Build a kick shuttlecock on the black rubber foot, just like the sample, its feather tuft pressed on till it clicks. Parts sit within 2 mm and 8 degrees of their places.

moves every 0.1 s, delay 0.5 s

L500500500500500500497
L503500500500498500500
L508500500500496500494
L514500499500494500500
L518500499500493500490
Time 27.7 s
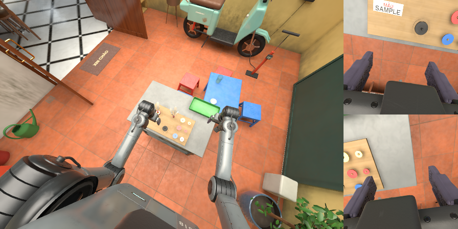C569 R575693306500600500589500455094e550640220 L463694315498600501590502456094e427649233

L520500499500491500500
L521500499500490500497
L523500499500489500500
L525500499500488500497
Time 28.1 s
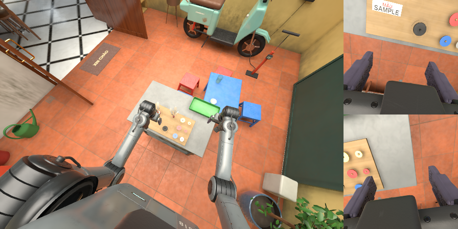C569 R575693306500600500589500455094e550640220 L465694315498600501591502459092e427649234

L527500499500487500500
L528499500500487499497
L529499500500487499500
L529500499500488500497
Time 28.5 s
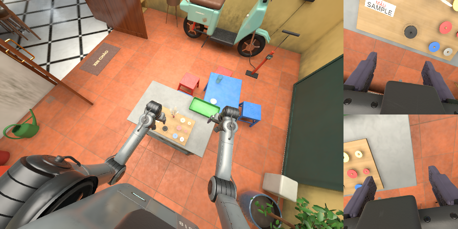C569 R575693306500600500589500455094e550640220 L474694315498600500596502473081e428650238

L529500499500488500500
L528500499500487500496
L527500499500488500500
L525500499500489499497
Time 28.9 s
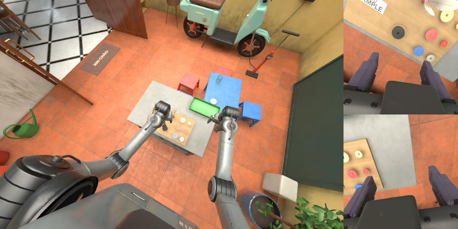C569 R575693306500600500589500455094e550640220 L488694314498600500600502495075e432649245

L522500499500490499500
L519500499500491500497
L517500499500492500500
L514499500500494500500
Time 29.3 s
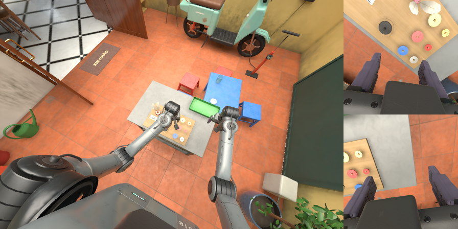C569 R575693306500600500589500455094e550640220 L501694314498600499599502514068e438648251

L509500500500496500500
hold
L500500499
hold
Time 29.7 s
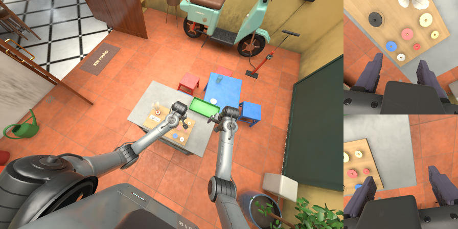C569 R575693306500600500589500455094e550640220 L509694313498600499596502527062e443647254

hold
R500502500 L500502500
R500507500e500507500 L500507500e500507500
R500513500e500514500 L500513500e499514500
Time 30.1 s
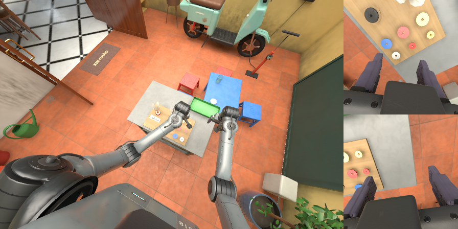C569 R575693306500600500589500455094e550640220 L512694313498600499595502532062e446646256

R500518500e500519500 L500519500e499519500
R500523500e500520500 L500523500e500520499
R500525500e500520500 L500525500e500521499
R500522500e500520500 L500522500e500520500
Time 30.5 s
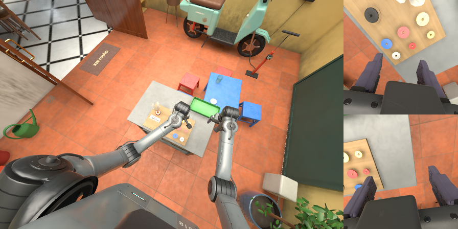C569 R575695306500600500589500455094e550641220 L512695313498600499595502532062e445647255

R500520500e500520500 L500520500e499520500
R500519500e500520500 L500519500e499520500
R500520500e500520500 L500520500e499520500
R500520500e500520500 L500520500e500520500
